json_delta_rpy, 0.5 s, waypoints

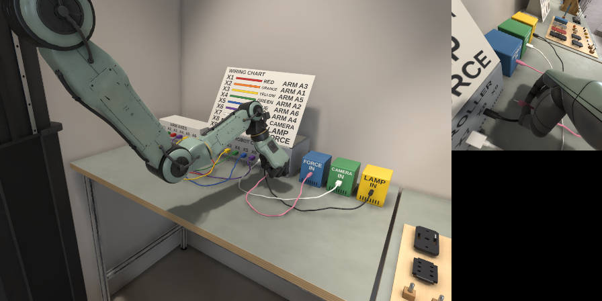R 442 546 41, -12 36 -92, 89 -36 -26, 0, tips 23 42 129, 25 66 131, 8 55 75, -14 52 67. Base. Camera 514 -430 493, -24 90 -36, 96 27 4

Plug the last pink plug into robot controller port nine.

{"arm": {"position": {"x": 7.4, "y": 25.3, "z": 3.2}, "rotation": {"roll": -1.6, "pitch": 0.6, "yaw": -0.9}, "thumb": {"thumb_x": 1.4, "thumb_y": 8.3, "thumb_z": -4.0}, "index": {"index_x": 2.0, "index_y": -8.0, "index_z": -4.1}, "middle": {"middle_x": 0.0, "middle_y": 0.0, "middle_z": -0.1}, "ring": {"ring_x": 0.0, "ring_y": 0.0, "ring_z": -0.1}}}
